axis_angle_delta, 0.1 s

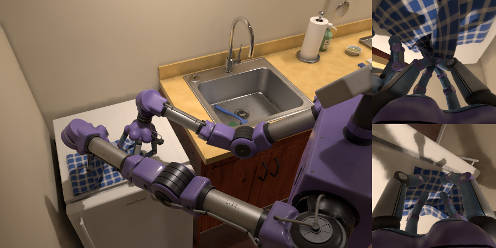R 727 -16 924, 11 39 -91, 86 43 29, 52, tips 0 -35 179, 35 0 179, 0 36 179, -36 0 179. L 862 23 978, 25 -52 -82, 32 84 -44, 0, tips 0 9 179, 9 -1 181, -2 -9 180, -14 -3 179. Camera 152 626 1935, 33 -64 -70, -89 -46 0

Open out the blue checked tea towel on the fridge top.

right position: 0.0 0.0 -0.5; gripper: 5.2; thumb: 0.0 0.0 0.1; index: 0.0 0.0 0.0; middle: 0.0 0.0 0.0; ring: 0.0 0.0 0.0
left position: 0.0 0.0 0.0; thumb: 0.0 -2.2 -1.4; index: -3.3 0.1 -2.5; middle: 0.2 3.3 -2.4; ring: 3.1 0.3 -2.1
